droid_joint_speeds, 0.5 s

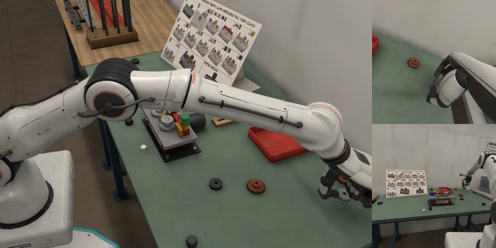R joints 16 51 54 -7 44 -18, 877 -204 39, 0 0 -100, 98 -21 0, 15, tips 23 41 154, 25 91 155, 9 64 89, -14 60 80, -31 60 72. Torso joints 392. Base. Camera 358 -676 755, 17 75 -64, 98 -22 0

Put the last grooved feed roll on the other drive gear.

[-0.04, -0.63, 0.81, 0.30, -0.20, -0.37, 1.00, 0.000, 0.000, 0.000, 0.000, 0.000, 0.000, 0.000, 0.000, 0.000, 0.000, 0.000, 0.000, 0.000, 0.000, 0.000, 0.000, 0.000, 0.000, 0.000]
